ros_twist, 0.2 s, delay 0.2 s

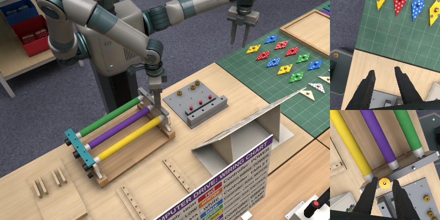R 502 0 1034, 0 0 -100, -89 45 0, 35. L 397 499 1059, 0 0 -100, 87 50 0, 45. Base. Camera 1224 -318 1902, -58 28 -76, 49 87 -6

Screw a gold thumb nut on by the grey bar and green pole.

right_twist: {linear: {x: -0.004, y: 0.007, z: 0.031}, angular: {x: 0.01, y: -0.01, z: 0.36}}
right_gripper: {position: 0.035}
left_twist: {linear: {x: 0.000, y: 0.000, z: 0.000}, angular: {x: 0.00, y: 0.00, z: 0.00}}
left_gripper: {position: 0.045}
cmd_vel: {linear: {x: 0.000, y: 0.000}, angular: {z: 0.00}}
